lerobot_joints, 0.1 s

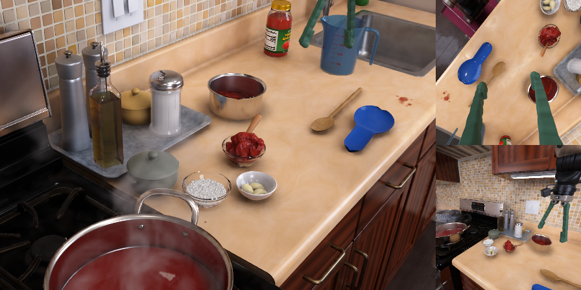R joints 14 27 -7 97 10 55 10, 547 -150 1138, 5 7 -100, 57 82 8, 94. Torso joints 305. Camera 73 902 1559, 49 -69 -53, -79 -60 5
{"j1.pos": 14.0, "j2.pos": 27.2, "j3.pos": -6.6, "j4.pos": 96.6, "j5.pos": 9.6, "j6.pos": 54.6, "j7.pos": 9.7, "grip.pos": 98, "t1.pos": 305.0}

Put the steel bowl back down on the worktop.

{"done": true}
